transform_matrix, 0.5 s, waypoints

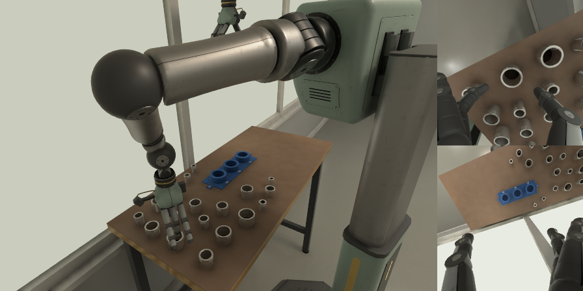R 569 -30 548, 0 0 -100, 0 100 0, 126, tips 0 -76 145, 23 101 130, 0 74 147, -23 101 130. L 291 470 97, -3 1 -100, 97 -25 -3, 79, tips 0 51 145, 23 -103 129, 0 -45 147, -23 -103 129. Base. Camera -272 716 645, 71 -55 -44, -63 -77 -5
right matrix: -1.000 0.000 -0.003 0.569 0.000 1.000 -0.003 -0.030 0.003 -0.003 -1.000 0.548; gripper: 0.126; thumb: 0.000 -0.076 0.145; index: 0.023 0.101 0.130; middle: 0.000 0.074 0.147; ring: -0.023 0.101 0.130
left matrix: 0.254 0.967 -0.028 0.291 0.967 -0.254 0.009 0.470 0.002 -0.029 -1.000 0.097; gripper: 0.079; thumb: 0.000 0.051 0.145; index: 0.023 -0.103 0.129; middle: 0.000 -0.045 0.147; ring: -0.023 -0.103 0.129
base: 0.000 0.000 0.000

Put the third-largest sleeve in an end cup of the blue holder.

right matrix: -1.000 0.000 -0.002 0.568 0.000 1.000 -0.002 -0.030 0.002 -0.002 -1.000 0.549; thumb: 0.000 -0.075 0.145; index: 0.023 0.104 0.128; ring: -0.023 0.104 0.128
left matrix: 0.254 0.967 -0.026 0.291 0.967 -0.254 0.009 0.469 0.002 -0.028 -1.000 0.073; gripper: 0.071; thumb: 0.000 0.046 0.145; middle: 0.000 -0.043 0.147
base: 0.001 0.000 0.000
